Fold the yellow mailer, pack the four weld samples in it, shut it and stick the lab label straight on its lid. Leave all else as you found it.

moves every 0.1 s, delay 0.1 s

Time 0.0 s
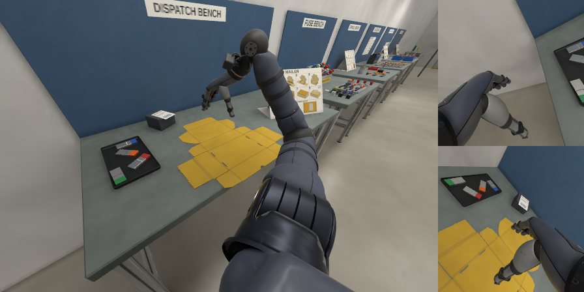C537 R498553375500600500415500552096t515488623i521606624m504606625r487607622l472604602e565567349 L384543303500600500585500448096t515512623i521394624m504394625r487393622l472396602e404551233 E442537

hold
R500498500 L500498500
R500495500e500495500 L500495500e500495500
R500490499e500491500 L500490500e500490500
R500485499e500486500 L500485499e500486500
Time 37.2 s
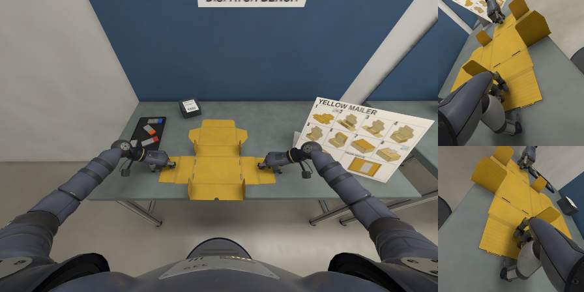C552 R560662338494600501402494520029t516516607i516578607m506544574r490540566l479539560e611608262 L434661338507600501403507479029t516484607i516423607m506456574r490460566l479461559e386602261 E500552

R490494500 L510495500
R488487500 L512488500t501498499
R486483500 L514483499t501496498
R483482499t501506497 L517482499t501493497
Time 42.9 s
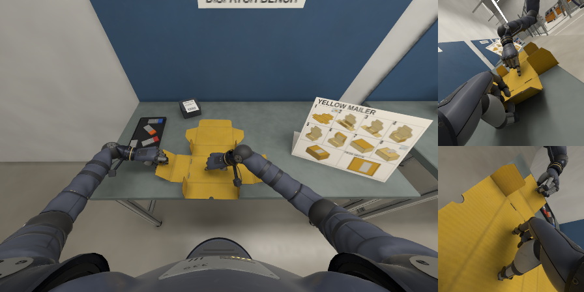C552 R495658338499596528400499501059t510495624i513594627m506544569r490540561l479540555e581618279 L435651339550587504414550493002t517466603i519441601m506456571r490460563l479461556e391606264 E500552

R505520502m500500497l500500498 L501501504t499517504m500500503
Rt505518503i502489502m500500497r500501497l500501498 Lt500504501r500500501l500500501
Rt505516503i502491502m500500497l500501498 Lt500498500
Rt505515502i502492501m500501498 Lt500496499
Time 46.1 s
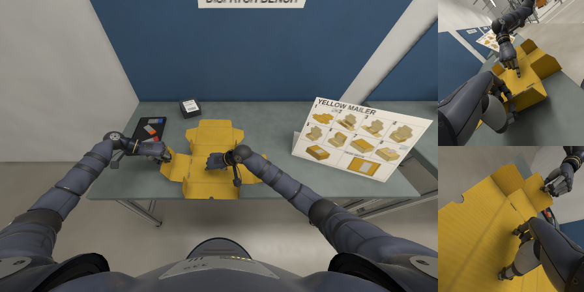C552 R495657338499596528400499501058t509496624i513593627m506545563r490543556l478542551e581618279 L442641339528596503404528493000t518466607i520453607m507456565r490460558l479459553e385599265 E500552

Rt505510502 L526482503498500517500i503512490m500499498l500499498
L530487502499500515500r499499499
L532491502499500514500
L533493503498500514500
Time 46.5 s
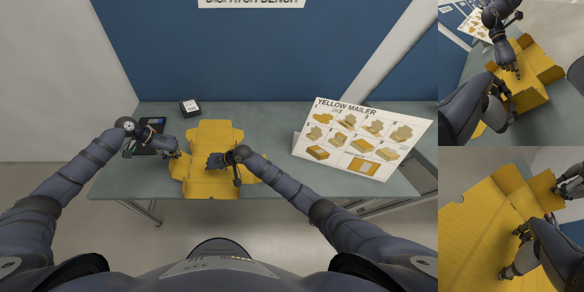C552 R495657338499596528400499501058t509496624i513593627m506545563r490543556l478542551e581618279 L453633338503600501400503492000t517466607i520452608m507455563r490459556l478458551e389596275 E500552

L533496503498500513500r500498499
L534502502499500511500
L534506502499500511500
L533508502498500511500t500497497i503513489
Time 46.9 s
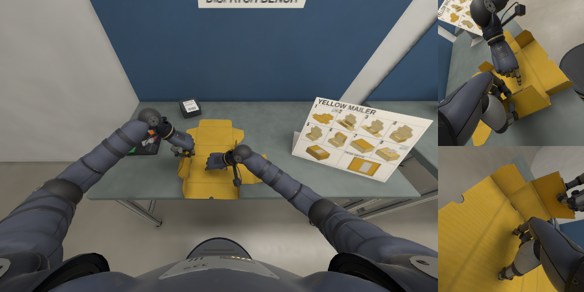C552 R495657338499596528400499501058t509496624i513593627m506545563r490543556l478542551e581618279 L466631338483599499402483492000t517466606i519451608m507455563r490457556l478458551e399596287 E500552

L518505503499501504500
L490500504500501492500
L467498504500500484500i503514487
L457501504499500481500
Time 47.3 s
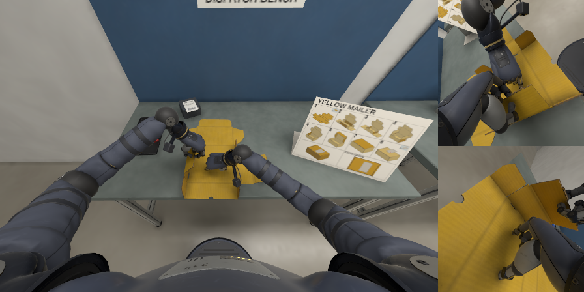C552 R495657338500596528400499501058t509497624i513594627m506545563r490543556l478542551e580618279 L468631338484599500402484492000t517466606i520451608m507455563r490457555l478458551e396596284 E500552

L455505505500501481500
L452509505500501481500
L461510505500500485500t500498499i501507495
L479507504t500500499i500500501
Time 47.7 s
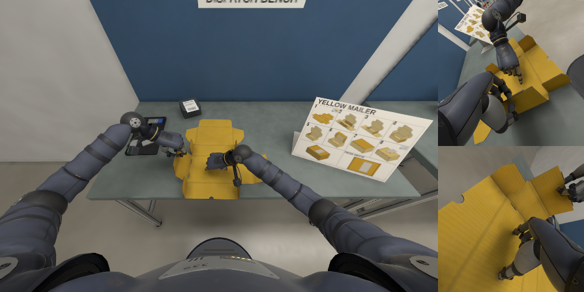C552 R495657338499596528400499501058t509496624i513594627m506545563r490543556l478542551e581618279 L450632339510599501401510492000t517466606i520452606m507455563r490457555l478458551e386596270 E500552

R505520502 Lt500502500i500498501
Lt500503499i500497501
Lt500504501i500496500
Lt499507500i498488500m500501503r500501502l500501501
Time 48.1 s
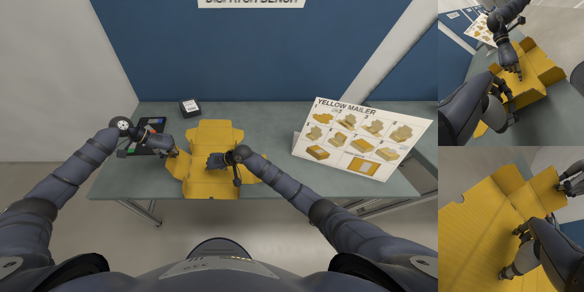C552 R495657338499596528400499501058t509496624i513594627m506545563r490543556l478542551e581618279 L448632339514599501401514492002t517469606i520450608m507455563r490457555l478458551e385596269 E500552

Lt499513501i497479500m500501507r500502506l501503503
Lt498514505i497478500m500502507r500501504l501502505
Lt497512506i498486500m500500506r500503504
Lt499506502m499500505r500501505l500500502
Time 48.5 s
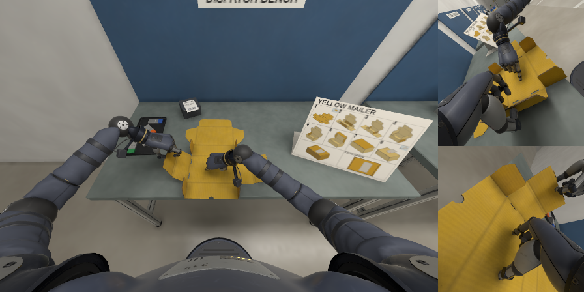C552 R495657338499596528400499501058t509496624i513594627m506545563r490543556l478542551e581618279 L448632339514599501401514492026t516483610i517427608m507457570r490459560l479461555e385596269 E500552

Lt499500497l500500503
Lt501496495m500500502r500499503
Lt502495497r500500502
Ll500500502
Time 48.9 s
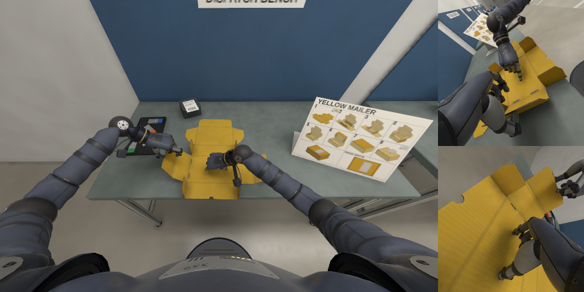C552 R495657338499596528400499501058t509496624i513594627m506545563r490543556l478542551e581618279 L448632339514599501401514492029t515484608i517424608m506457574r490460565l478461558e385596269 E500552

L497491504500500499500t501499499
L491472504500500498500
L494468495502500500500t500498499i500502499
L507482478506502504500t500496499i500505498m500500499r500500498l501500499
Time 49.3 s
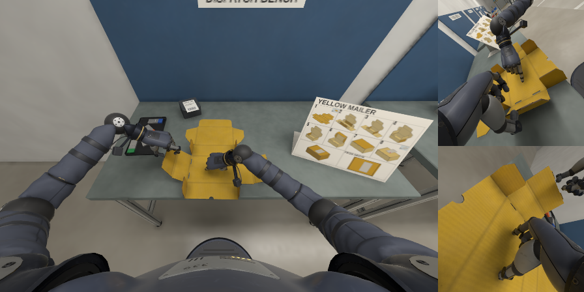C552 R495657338499596528400499501058t509496624i513594627m506545563r490543556l478542551e581618279 L445624338515599503401515492027t517482606i516425608m506457574r490460566l478461559e382593268 E500552

L517498465510502508500t500499500i500502500m499500500r500499500l501500500
L523508460512502510500t500495499i500504499m500500499r500500499l501500499
L524518463512502509500t500500501i500500501m500500501r500500501l500500501
L523528470512502507500t500496499i500504499m500500499r500500499l500500499
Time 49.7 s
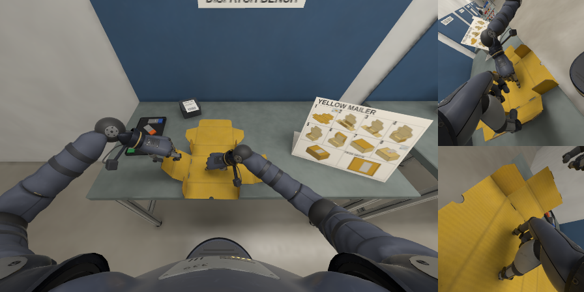C552 R495657338499596528400499501058t509496624i512594627m506545563r490543556l478542551e581618279 L453623323502598518400503496020t516478606i517429607m506457573r490460565l479461559e376590258 E500552

L522535475512501506500t501500501i500499501m500500501r500500501l500500501
L522538479512501505500
L517531486509501504500t500501501
L507515495
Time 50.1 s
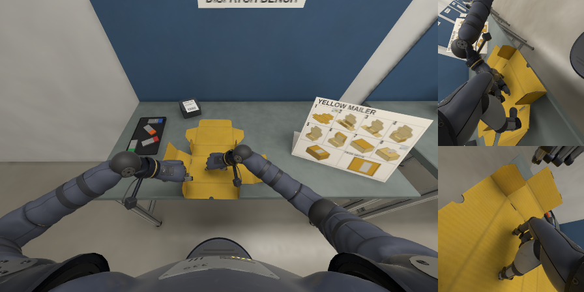C552 R495657338499596528400499501058t509496624i512594627m506545563r490543556l478542551e581618279 L463638311494593536400494498020t517478607i517429607m506457574r490460566l479461560e378597251 E500552

L501504502
hold
hold
hold
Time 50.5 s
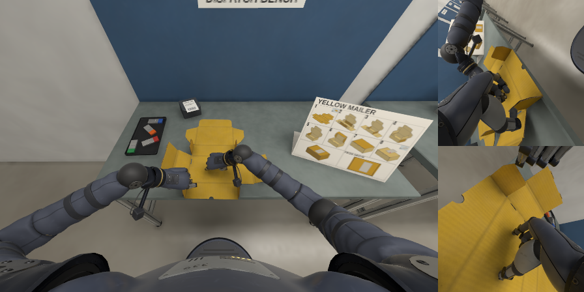C552 R495657338499596528400499501058t509496624i512594627m506545563r490543556l478542551e581618279 L463639310493592538400493498020t517478607i517428608m506457574r490460566l479461560e378597250 E500552

hold
L499503505
L499503507
hold
L500502505
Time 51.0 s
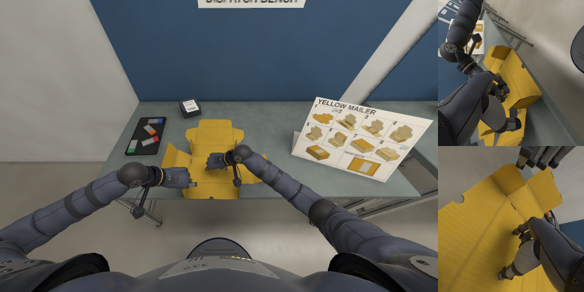C552 R495657338499596528400499501058t509496624i513594627m506545563r490543556l478542551e581618279 L463640311493592537400493498020t517478607i517428608m506457574r490460566l479461560e379598250 E500552

hold
hold
L500513503
L501524503
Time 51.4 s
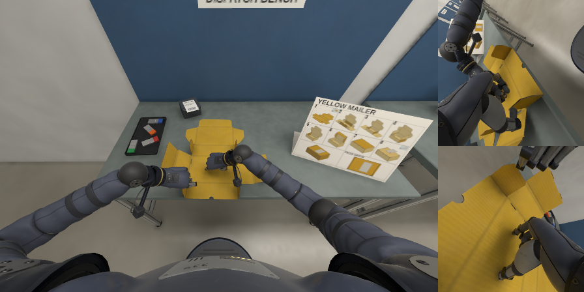C552 R495657338499596528400499501058t509496624i512594627m506545563r490543556l478542551e581618279 L463642311493592537400493498020t517478607i517428608m506457574r490460566l479461560e379598250 E500552

L500523503
L500516503
L500509503
L500504503
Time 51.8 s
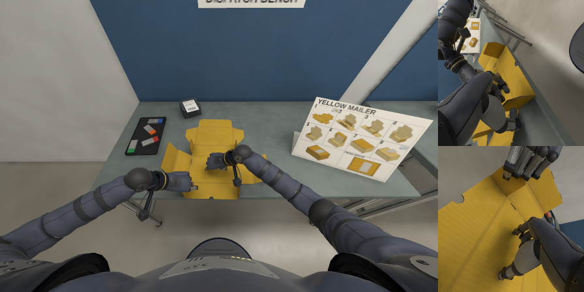C552 R495657338499596528400499501058t509496624i512594627m506545563r490543556l478542551e581618279 L463649311493592537400493498020t517478607i517428608m506457574r490460566l479461560e380600249 E500552

hold
Lt500495500i500504500
Li501505500
Li501505500
Li501505500
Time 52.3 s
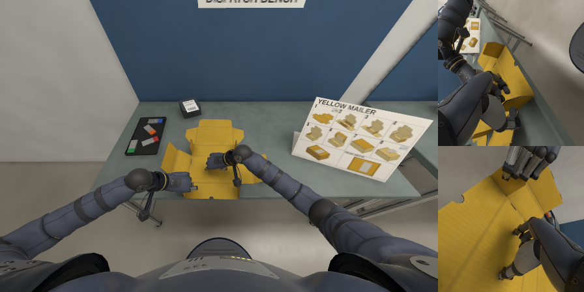C552 R495657338499596528400499501058t509496624i512594627m506545563r490543556l478542551e581618279 L463649311493592537400493498014t517474607i517432608m506457574r490460566l479461560e380600248 E500552

Li500505500
Lt501498499i500505500
Lt501497499i500505500
Lt501496500i501505500
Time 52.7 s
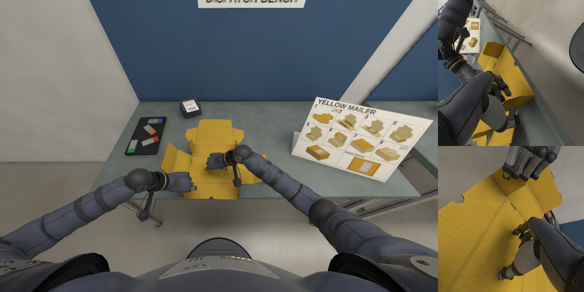C552 R495657338499596528400499501058t509496624i512594627m506545563r490543556l478542551e581618279 L463649311493592537400493498009t517472606i518438608m506457574r490460566l479461560e380600248 E500552

Lt500496500i501505500
Li501505500
Lt500497500i500505500
Lt500497500i500505500
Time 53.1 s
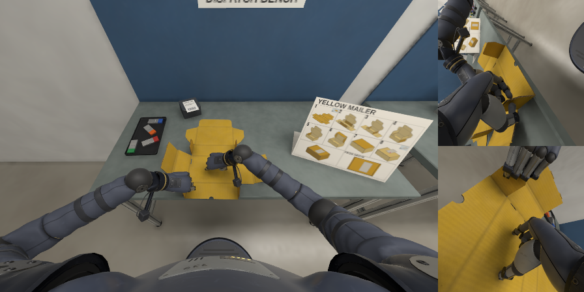C552 R495657338499596528400499501058t509496624i512594627m506545563r490543556l478542551e581618279 L463649311493592537400493498002t518467606i519444608m506457574r490460566l479461560e380600248 E500552

Lt500496500i500504500
Lt500496500
L500501505t500499499i500502499r500500499
L500496514498500500500t501493495i502507495m500500497r500500498l500500498
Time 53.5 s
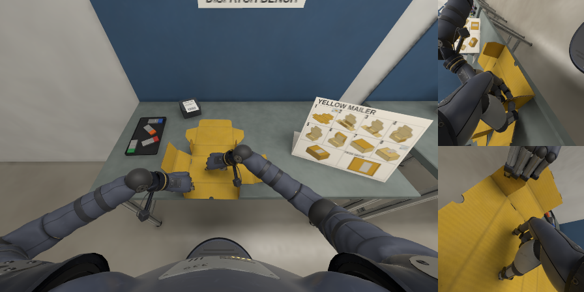C552 R495657338499596528400499501058t509496624i512594627m506545563r490543556l478542551e581618279 L463649311493592537400493498000t517464607i519448608m506457574r490460566l479461560e380600249 E500552

L499491524496500500500t502486491i503513490r500500497
L499491530495500500500t502483489i503515488m500500497r500500497l501500497
L498494532495500500500m500500497r500500497
L499498533495500500500t502482489i503517488m500500497r500500497l501499497
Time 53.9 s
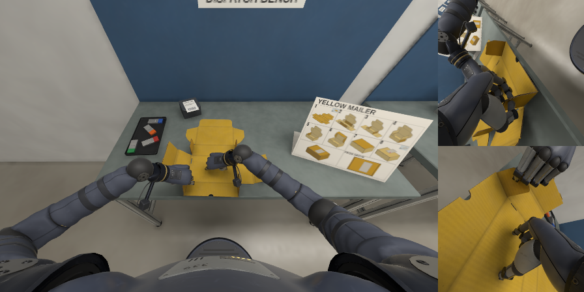C552 R495657338500596528400499501058t509496624i511594626m506545563r490543556l478542551e581618279 L463645319493594532400494499000t518463605i520449607m506456571r490460563l479461557e383601257 E500552

L500502533495500501500m500500497r500500497
L500507532496500501500i504516489m500500497r500500497l500500498
L500511531496500500500m500500497r500500497l500500498
L500516529495499500500
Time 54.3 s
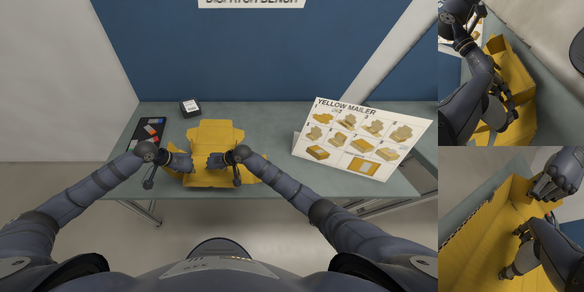C552 R495658338500596528400499502058t509496624i511594626m506545563r490543556l478542551e581618279 L463646331493596526400493500000t518463606i519449607m506456567r491460559l479460554e389603267 E500552

L501518526496499501500i504516488m500500497r499499498l500499498
L501514517498500501500
L500508509
Lm500499498r500499499l500499499
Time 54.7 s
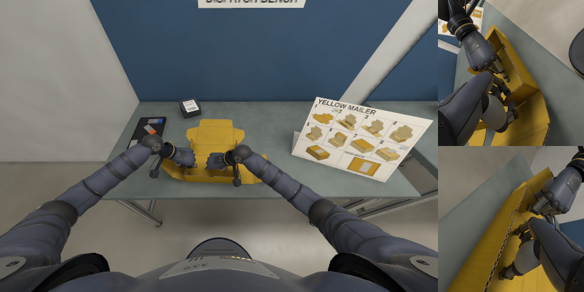C552 R495658338500596528400499502058t509496624i511594626m506545563r490543556l478542551e581618279 L463651338493598521400493500000t518463606i519449607m506456564r490459557l479459552e393604271 E500552

hold
hold
L500502502r500498499
L499494494502500500500
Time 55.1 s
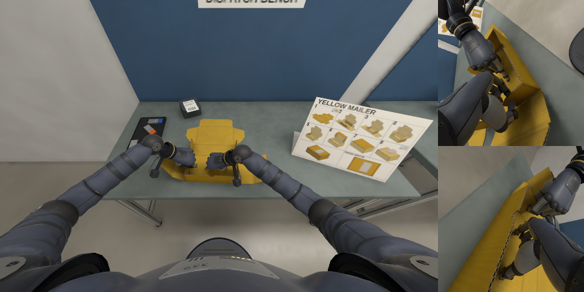C552 R495658338500596528400499502058t509496624i511594626m506545563r490543556l478542551e581618279 L463651338493598521400493500000t518463606i519449607m506455562r490458556l478458551e393604271 E500552

L499486483504500500500
L498486475505499500500
L499490474504499500500t501486492i503513491
L499496484502500500500t500495497i501505497
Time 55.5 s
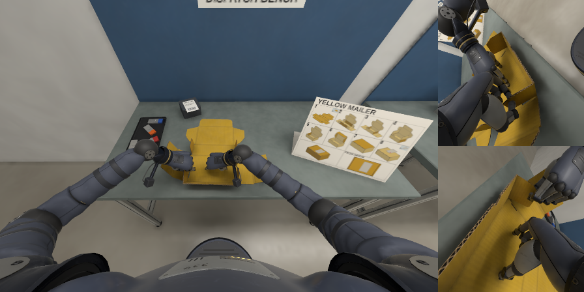C552 R495657338500596528400499501058t509496624i511594626m506545563r490543556l478542551e581618279 L463645327494596528400494499000t519463606i519449608m506455562r490457556l478458551e386601262 E500552

Lt499501499i500499500
L500501502t499502499i500498500
Lt499503500i499497500
Lt500504500i499496500
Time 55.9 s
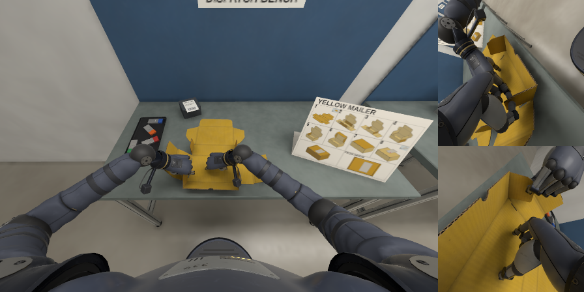C552 R495657338500596528400499501058t509496624i511594626m506545563r490543556l478542551e581618279 L462644326494595529400494499000t518466606i519447608m506455562r490457556l478458551e385601261 E500552

Lt499511500i498485500m500500504r500502504l501502502
L501502504t499510500i498484500m500501504r500501504l501503503
Lt499506501m500500506r500502507l500502505
Lt499501500m500500506
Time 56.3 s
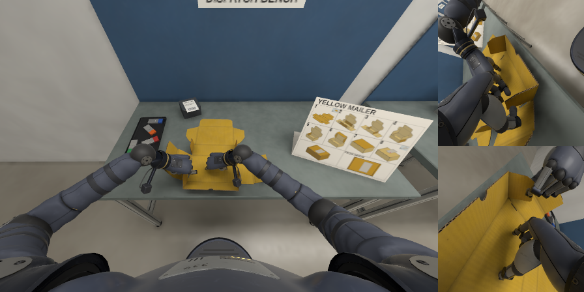C552 R495657338500596528400499501058t509496624i511594626m506545563r490543556l478542551e581618279 L463644326493595529400494499018t517476606i517431608m506456567r490459560l479461554e385601261 E500552

L500499503t500501500i500497500m500500506r500500504l500501503
L500485503t500501500m500501505r500500502l501500502
L500471507499500500500t500502500r500500502
L501474522495500500500l500500502
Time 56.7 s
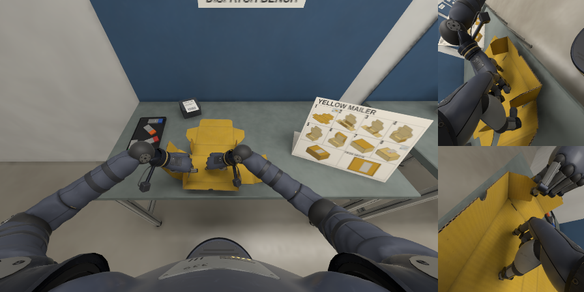C552 R495658338500596528400499501058t509496624i511594626m506545563r490543556l478542551e581618279 L463637327494596529400494499020t517477606i517429608m506456574r490459565l479461558e384599264 E500552

L501484539491500501500t499501500r500500501
L502494550489500501500l500500501
L502500554488500500500
L502502554488500500500
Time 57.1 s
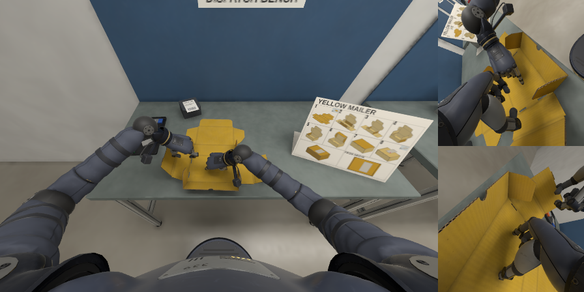C552 R495657338500596528400499501058t509496624i511594626m506545563r490543556l478542551e581618279 L463633345493599514400493500020t517478606i517428608m506457574r490459566l479461559e395598281 E500552

L502502553489500501500
L502503551490500501500
L502504550490499500500
L502514542492499500500
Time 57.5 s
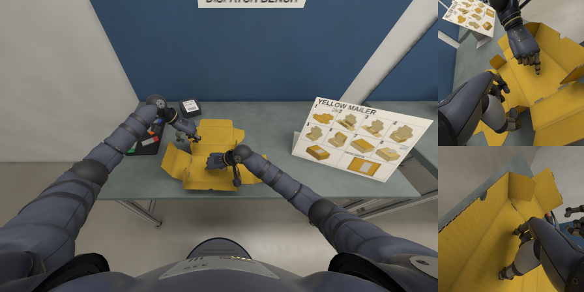C552 R495658338500596528400499501058t509496624i511594626m506545563r490543556l478542551e581618279 L463633365494600497400494501020t516478606i517428608m506457574r490459566l479461559e413591300 E500552

L502527532494500501500
L500525520497500501500
L500513510
L499505504
